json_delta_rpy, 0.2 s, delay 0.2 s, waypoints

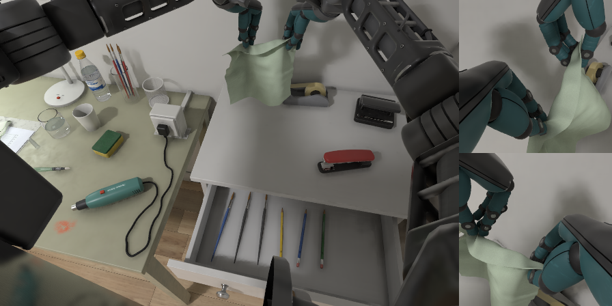R 727 -143 1112, -8 26 -96, 95 32 1, 0, tips 15 45 122, 21 55 125, 4 54 124, -12 51 122. L 727 -36 1116, 0 0 -100, -89 45 0, 0, tips 15 -37 126, 21 -50 126, 4 -51 126, -13 -47 122. Base. Camera 70 -158 1523, 57 17 -80, 22 -97 -5

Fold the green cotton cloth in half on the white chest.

{"right": {"position": {"x": -9.5, "y": -4.5, "z": -45.7}, "rotation": {"roll": 0.1, "pitch": -0.2, "yaw": 0.0}, "thumb": {"thumb_x": 1.0, "thumb_y": 5.5, "thumb_z": -2.0}, "index": {"index_x": -1.0, "index_y": -6.7, "index_z": -2.2}, "middle": {"middle_x": 0.4, "middle_y": 0.4, "middle_z": -0.3}}, "left": {"position": {"x": -12.1, "y": -4.3, "z": -47.7}, "rotation": {"roll": 0.0, "pitch": -0.4, "yaw": 0.7}, "grip": 0.01, "thumb": {"thumb_x": 2.1, "thumb_y": -20.2, "thumb_z": -7.1}, "index": {"index_x": -1.2, "index_y": 9.2, "index_z": -3.8}, "middle": {"middle_x": 0.2, "middle_y": 4.8, "middle_z": -2.6}}, "base": {"forward": 0.4, "left": 0.0, "turn_left": 0.0}}
